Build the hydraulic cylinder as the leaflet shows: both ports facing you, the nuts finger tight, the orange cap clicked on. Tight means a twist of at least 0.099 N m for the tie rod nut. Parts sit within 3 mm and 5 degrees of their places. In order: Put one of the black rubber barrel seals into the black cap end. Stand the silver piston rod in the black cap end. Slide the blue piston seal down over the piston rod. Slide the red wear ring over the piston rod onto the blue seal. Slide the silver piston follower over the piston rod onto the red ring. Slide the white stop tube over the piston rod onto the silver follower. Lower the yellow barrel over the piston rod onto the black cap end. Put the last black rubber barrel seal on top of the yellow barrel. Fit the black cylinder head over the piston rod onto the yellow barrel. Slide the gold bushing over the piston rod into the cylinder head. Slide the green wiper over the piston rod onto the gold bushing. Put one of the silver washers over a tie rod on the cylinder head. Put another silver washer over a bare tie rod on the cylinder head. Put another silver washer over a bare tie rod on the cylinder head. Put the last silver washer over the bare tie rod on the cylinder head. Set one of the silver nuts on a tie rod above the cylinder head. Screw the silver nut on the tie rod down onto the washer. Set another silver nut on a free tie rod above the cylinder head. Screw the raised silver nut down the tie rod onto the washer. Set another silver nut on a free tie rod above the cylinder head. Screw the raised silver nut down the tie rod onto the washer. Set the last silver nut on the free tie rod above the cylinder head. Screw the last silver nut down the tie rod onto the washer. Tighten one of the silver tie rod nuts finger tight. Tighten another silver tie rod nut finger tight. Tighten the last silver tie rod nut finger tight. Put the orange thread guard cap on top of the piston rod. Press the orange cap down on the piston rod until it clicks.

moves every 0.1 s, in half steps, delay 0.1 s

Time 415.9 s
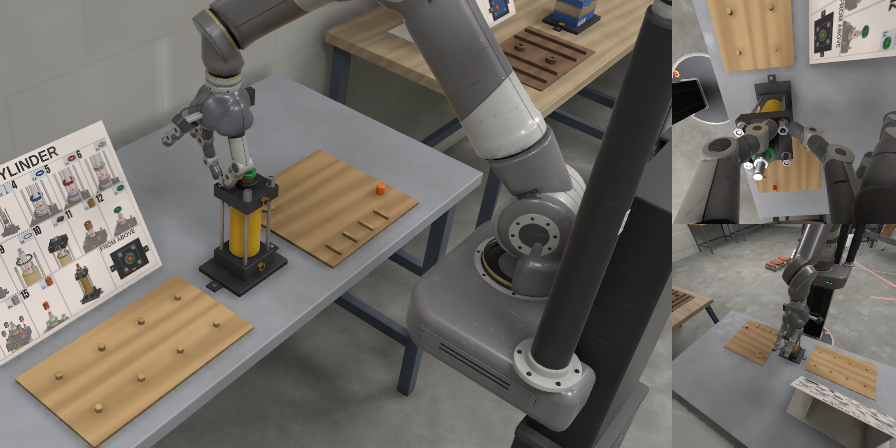C538 R472720564500600501427500568012t500480676i530625657m500515679r470622659e536596512

R502502501500602500500t500509496i500494505m500486494r500499501
R501500498500606500500t500515494i500493506m500480490r500495504
R501500498500606500500i500492506m500480490r500492506
R501500498500604500500t500510496m500485493r500495504
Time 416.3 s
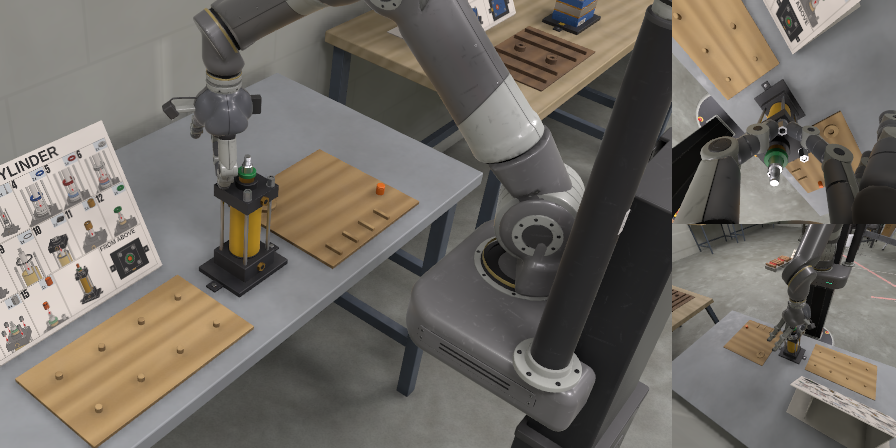C538 R472720565501600500483500599007t500481675i530620661m500512678r470620662e533597508

R501498498500604500500t500503499i500501499m500495498r500502499e476512466
R501500498500598500500t500498500i500505496m500501500r500505496
R500500500500560500500t500497500i500505496m500502500
Rt500496500m500502500r500503497
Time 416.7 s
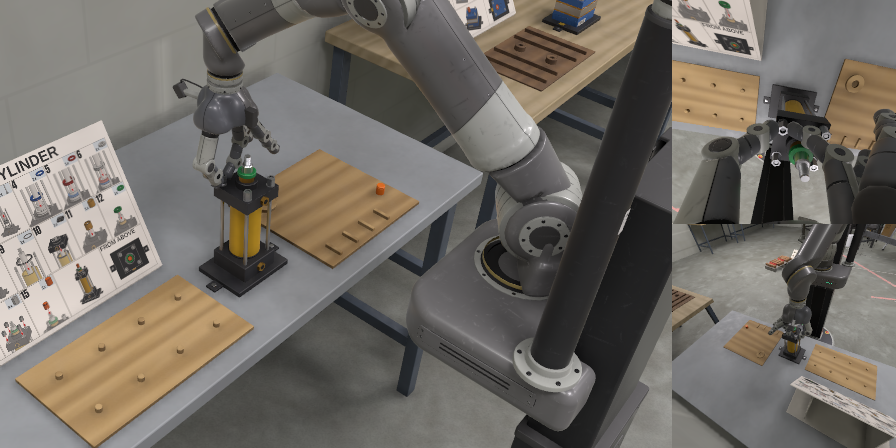C538 R472720565501600499560500580009t500481675i530618662m500514678r470617663e528600501

Rt500496500m500502500
Rt500499500
R500498500500492500500i500502499m500504500r500506495
R500498500500454500500i500503498r500505496
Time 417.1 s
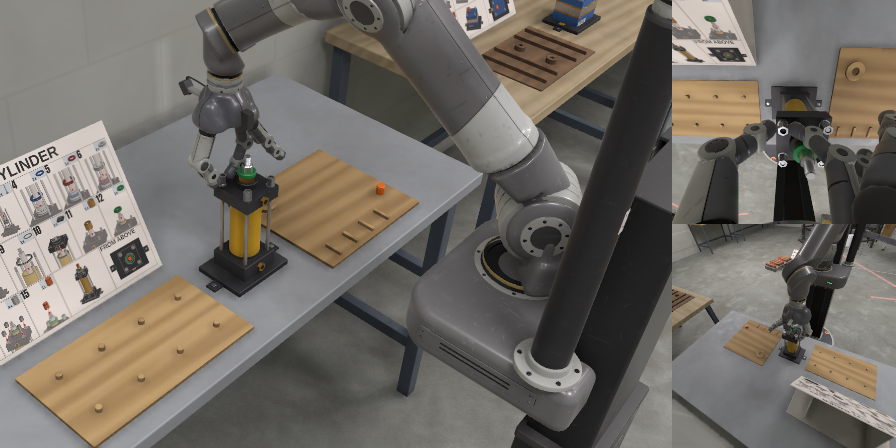C538 R472720565501600499566500575016t500477676i530621660m500517678r470615665e528600500

R502500501500414500500i500502498r500505496
R499500502500398500500i500501499r500505496
R497500500500396500500i500502498r500505496
R500500500500396500500r500505496
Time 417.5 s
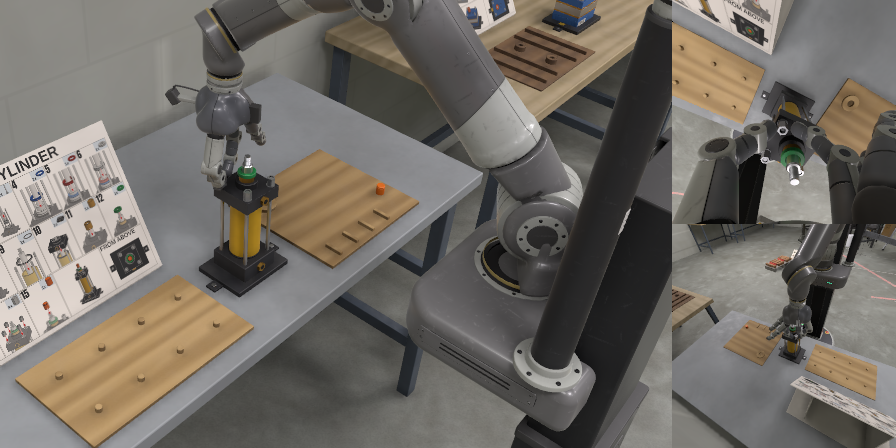C538 R472720565501600500516500599018t500478675i530622660m500520678r470620661e531598505

R500500500500394500500t500503500i500503497m500495500
R500500500500396500500t500504500
R498500499498412499500t500504500m500495500
R500500500498488499500t500499500m500494500
